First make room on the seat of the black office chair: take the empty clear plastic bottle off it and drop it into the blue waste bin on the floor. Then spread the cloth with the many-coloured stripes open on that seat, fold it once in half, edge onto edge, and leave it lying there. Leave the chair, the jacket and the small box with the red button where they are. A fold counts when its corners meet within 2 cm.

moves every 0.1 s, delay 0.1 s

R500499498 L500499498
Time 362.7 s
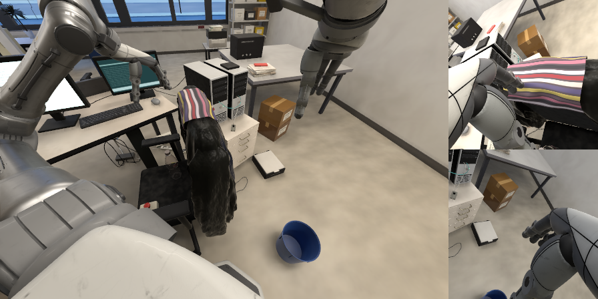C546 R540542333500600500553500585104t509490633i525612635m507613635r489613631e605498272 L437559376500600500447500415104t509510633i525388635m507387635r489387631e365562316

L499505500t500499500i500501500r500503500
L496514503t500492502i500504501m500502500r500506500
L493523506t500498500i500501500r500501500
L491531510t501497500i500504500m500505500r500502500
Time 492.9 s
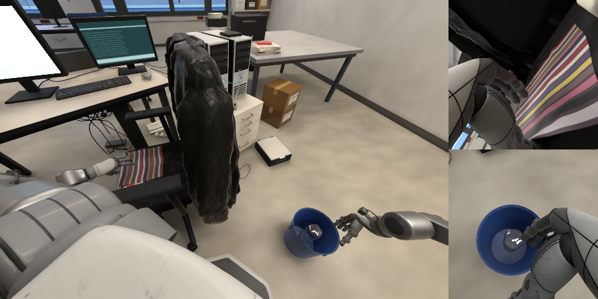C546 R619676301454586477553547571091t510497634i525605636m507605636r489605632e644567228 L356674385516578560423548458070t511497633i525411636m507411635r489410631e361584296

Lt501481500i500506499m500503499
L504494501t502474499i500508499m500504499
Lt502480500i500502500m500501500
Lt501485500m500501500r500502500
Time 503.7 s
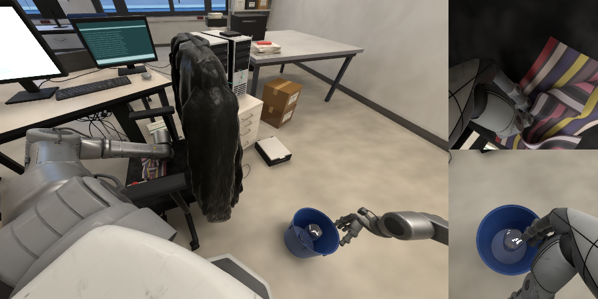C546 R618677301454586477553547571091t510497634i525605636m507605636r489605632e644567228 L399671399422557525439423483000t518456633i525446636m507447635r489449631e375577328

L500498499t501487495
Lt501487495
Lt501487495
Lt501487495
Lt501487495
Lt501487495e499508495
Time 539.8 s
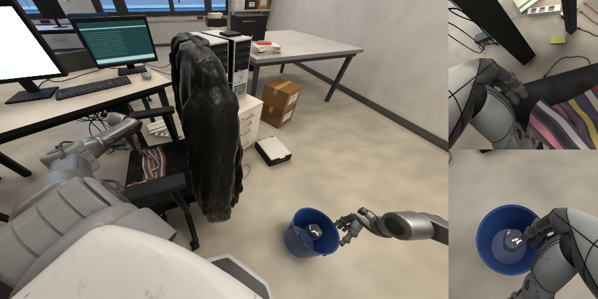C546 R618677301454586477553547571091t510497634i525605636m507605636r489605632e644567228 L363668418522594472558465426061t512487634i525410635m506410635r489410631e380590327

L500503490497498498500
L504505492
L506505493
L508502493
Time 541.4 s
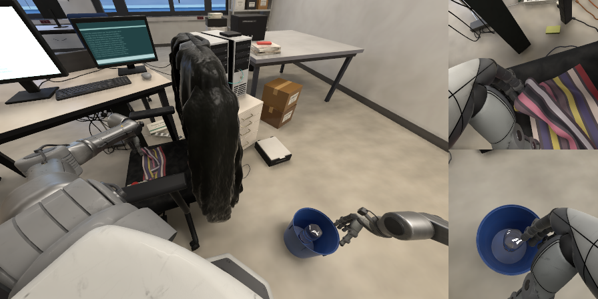C546 R618677301454586477553547571091t510497634i525605636m507605636r489605632e644567228 L371667409526592469558460429069t512492634i525407635m506407635r489406631e373588319

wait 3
L500498500t500497500i500504500m500504500r500504500
L500497501499499500500t500498500i500502500m500501500r500506500
L499497501t500492499i500505500m500502499r500506500
L499498501t500499500i500503500m500502500r500501500
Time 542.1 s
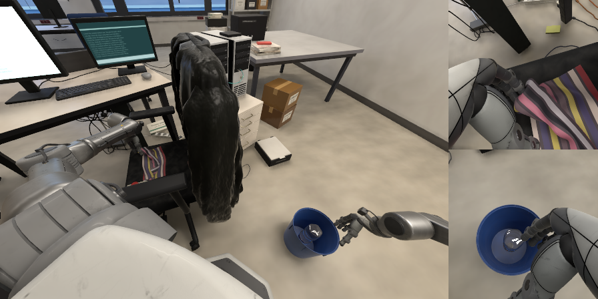C546 R618677301454586477553547571091t510497634i525605636m507605636r489605632e644567228 L371666409526591469559459430065t512490634i525409635m506409635r489410631e373588320

L499498501t500497500i500505500m500506500r500503500
L499498501t501496500i500506500m500509500r500506500
L498498501t501491500i500509500m500510500r500509500
L499497502t502490500i500505500m500510500r500505500
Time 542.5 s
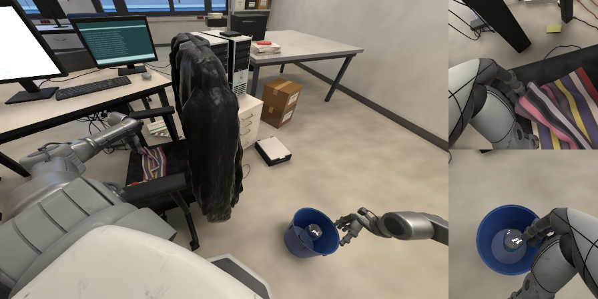C546 R618677301454586477553547571091t510497634i525605636m507605636r489605632e644567228 L370666410526591468559459430055t513486634i525415635m506415635r489415631e374588321

L499497502t502490500i500506500m500505500r500505500
L499498501t502490500i500506500m500505500r500506500
L498498501t501491500i500508500m500505500r500509500
L498498501t500497500m500506500r500506500
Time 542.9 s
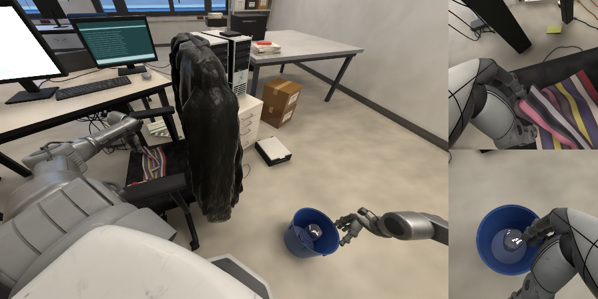C546 R618677301454586477553547571091t510497634i525605636m507605636r489605632e644567228 L369666411526591468559459430033t515473634i525423635m506424635r489423631e375588322

L498499502t500497500i500506500m500505500r500505500
L498500502t500497500i500505500m500505500r500505500
L498500502i500505500m500505500r500505500
L498501502t501496500i500505500m500505500r500505500
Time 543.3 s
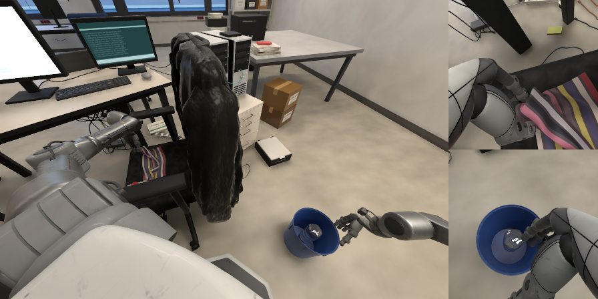C546 R618677301454586477553547571091t510497634i525605636m507605636r489605632e644567228 L368666412526591468559459430020t516468634i525431635m506431635r489431631e376588323

L497501502t501496500i500505500m500505500r500505500
L498500503t501496500i500505500m500505500r500505500
L498500502t501496500i500505500m500505500r500505500
L498499501t501496500i500505500m500505500r500505500
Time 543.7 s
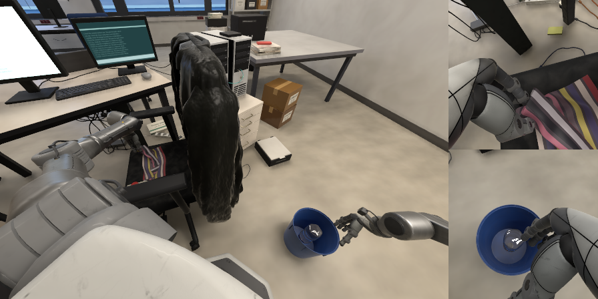C546 R618677301454586477553547571091t510497634i525605636m507605636r489605632e644567228 L367667414526591468559459430009t516463634i525437636m506438635r489438631e378589325

Lt501496500i500506500m500505500r500505500
Lt501495500i500506500m500505500r500506500
L500499499t501495500i500507499m500506500r500506500
Lt501493499m500506499
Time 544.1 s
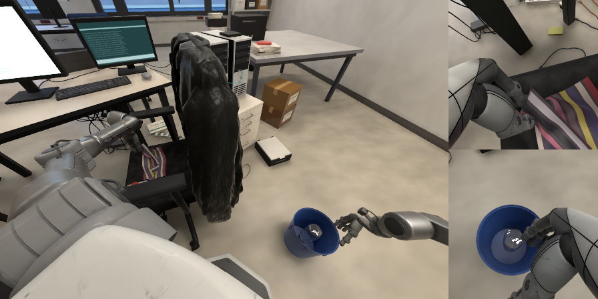C546 R618677301454586477553547571091t510497634i525605636m507605636r489605632e644567228 L367667414526591468559459430001t517460635i525443636m506443636r489444632e378589326

Lt501493498m500503498
Lt502485495i498508497m500505497
Lt503478493i497511496m500507497
Lt503476492i496512495m499508496
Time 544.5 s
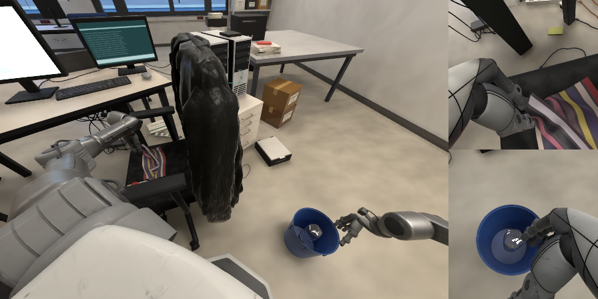C546 R618677301454586477553547571091t510497634i525605636m507605636r489605632e644567228 L367667414526591468559459430000t516461636i526446636m507445636r489448632e378589326

Lt503476492
Lt503477492
Lt503477492
Lt503477492
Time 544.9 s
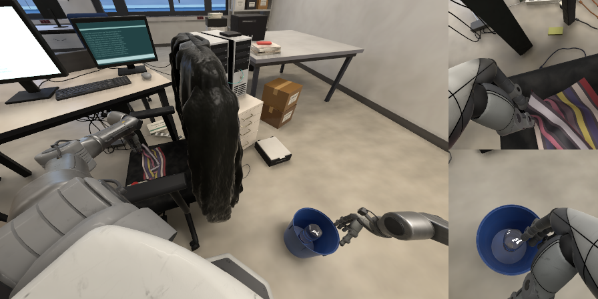C546 R618677301454586477553547571091t510497634i525605636m507605636r489605632e644567228 L367667414526591468559459430000t517460636i525446636m506446636r489448632e378589326

Lt503478492
Lt503478492
Lt503478492
Lt503478492
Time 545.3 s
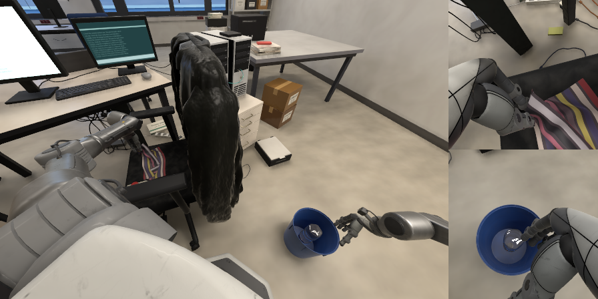C546 R618677301454586477553547571091t510497634i525605636m507605636r489605632e644567228 L367667414526591468559459430000t517460636i525446636m506446636r489448632e378589326

Lt503478492
Lt503478492
Lt503478492
Lt503478492
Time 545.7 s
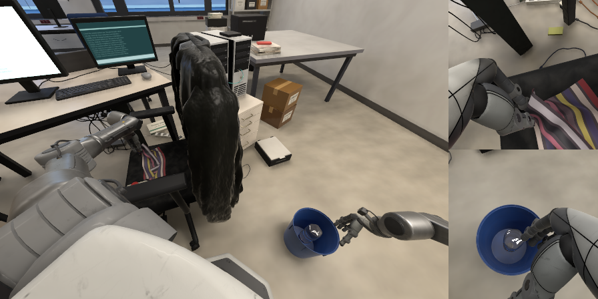C546 R618677301454586477553547571091t510497634i525605636m507605636r489605632e644567228 L367667414526591468559459430000t517460636i525446636m506446636r489448632e378589326

Lt503478492
Lt503478492
Lt503478492
Lt503478492
